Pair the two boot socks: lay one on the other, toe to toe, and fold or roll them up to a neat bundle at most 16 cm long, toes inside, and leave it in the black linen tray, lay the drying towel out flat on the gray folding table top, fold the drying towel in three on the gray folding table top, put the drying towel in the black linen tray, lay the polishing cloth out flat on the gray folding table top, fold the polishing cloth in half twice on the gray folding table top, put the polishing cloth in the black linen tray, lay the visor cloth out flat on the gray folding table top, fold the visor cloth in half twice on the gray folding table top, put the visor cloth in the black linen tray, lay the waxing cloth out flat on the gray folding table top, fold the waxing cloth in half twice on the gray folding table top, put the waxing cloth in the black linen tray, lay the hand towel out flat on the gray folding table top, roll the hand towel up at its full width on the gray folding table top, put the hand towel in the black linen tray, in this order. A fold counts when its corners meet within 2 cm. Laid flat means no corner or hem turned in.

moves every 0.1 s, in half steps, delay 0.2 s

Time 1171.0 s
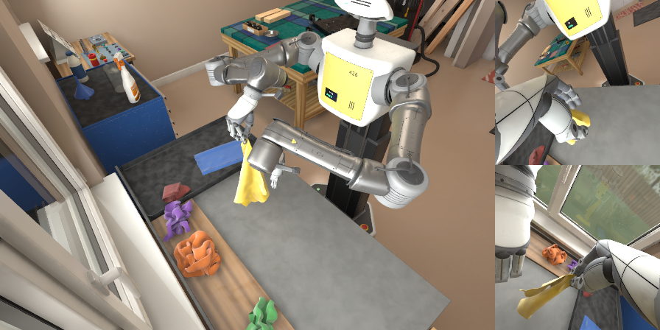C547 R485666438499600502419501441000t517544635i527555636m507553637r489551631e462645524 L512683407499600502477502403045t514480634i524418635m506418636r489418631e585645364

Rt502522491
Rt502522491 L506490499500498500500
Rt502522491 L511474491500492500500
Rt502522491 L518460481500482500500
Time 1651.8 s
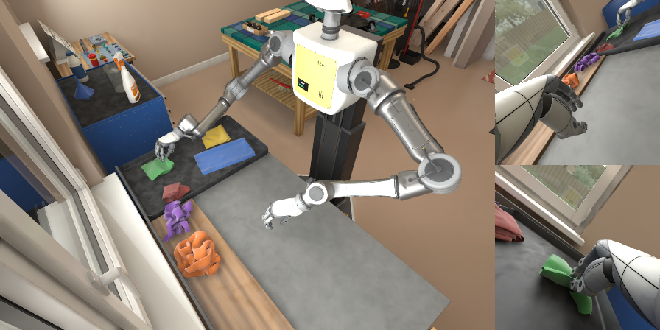C547 R372756513461588474429453447000t516539635i526554636m506555636r488552632e470711600 L510735399481598498598519503030t515472634i525426635m507426635r489426631e626663385

R477440484512496484500t502521493e423398498
R475438483513494485500t502521493
R482440487513492485500t502521493
R490446493510490485500t502521493
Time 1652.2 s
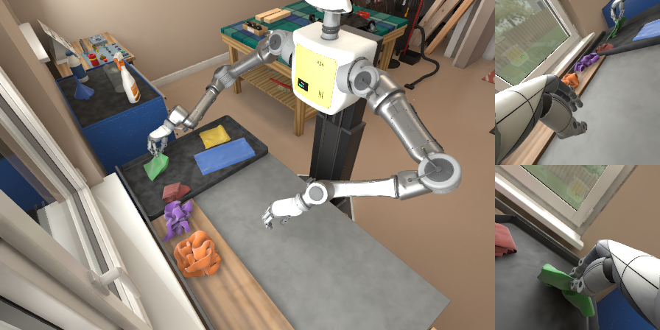C547 R368744510472594481426466442000t517539635i526554636m506555636r488552632e455692603 L510735399481598498598519503030t515472634i525426635m507426635r489426631e626663385

R496450499511482488500t502521493
R499450502510474492500t502521493
R503450502509470491500t502521493
R507454505509470491500t502521493
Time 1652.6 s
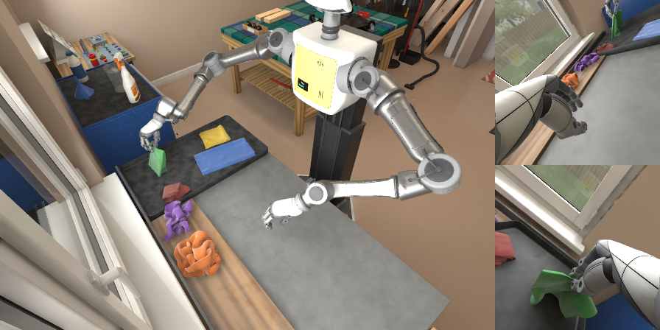C547 R365734508482598487429478434000t517539635i526554636m506555636r488552632e444672602 L510735399481598498598519503030t515472634i525426635m507426635r489426631e626663385

R507456505510470492500t502521493
R505462503510470492500t502521493
R505470503509470491500t502521492
R506480502509470491500t502521492
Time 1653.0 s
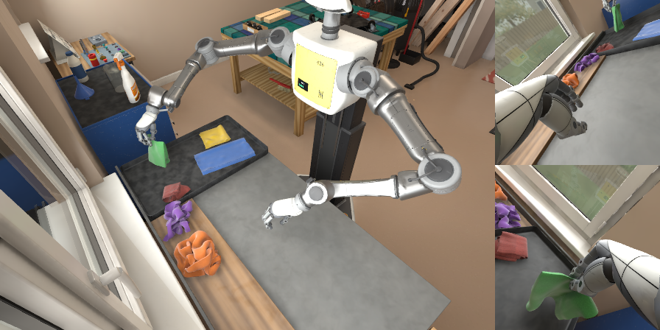C547 R366725510489599491444486419000t517539635i526554636m506555636r488552632e439655601 L510735399481598498598519503030t515472634i525426635m507426635r489426631e626663385

R508488503506468495500t502521492
R508494506504466498500t502521493
R509498509503468500500t502521493
R509500509503468500500t502521493
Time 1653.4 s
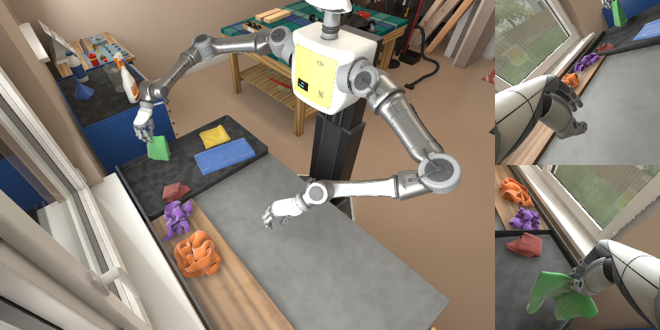C547 R367720511495600495463493407000t517539635i526554636m506555636r488552632e437650596 L510735399481598498598519503030t515472634i525426635m507426635r489426631e626663385

R508500510503468500500t502521493
R508498513503468500500t502521493e491506467
R509498511503468500500t502521493
R509498511503468500500t502521493
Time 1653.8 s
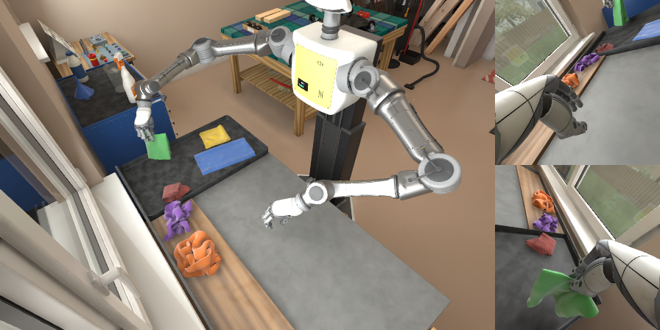C547 R368720513496600496486495401000t517539635i526554636m506555636r488552632e437653593 L510735399481598498598519503030t515472634i525426635m507426635r489426631e626663385

R511498512503468500500t502521493
R511498515503468500500t502521492
R512498518503468500500t502521492
R512498518503468500500t502521493
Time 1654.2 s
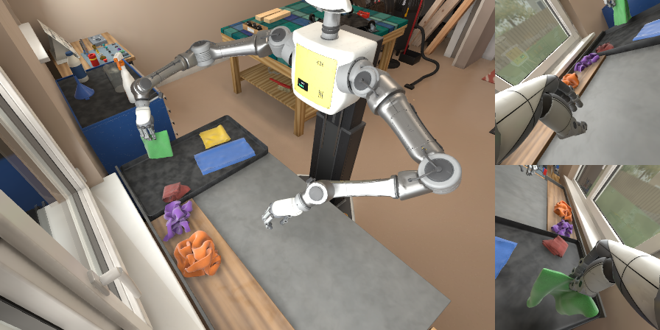C547 R369721515497600496510497401000t517539635i526554636m506555636r488552632e436654588 L510735399481598498598519503030t515472634i525426635m507426635r489426631e626663385

R511500520504468501500t502521493
R511500520504468501500t502521493
R512500521504468501500t502521493
R513500519503470500500t502521493
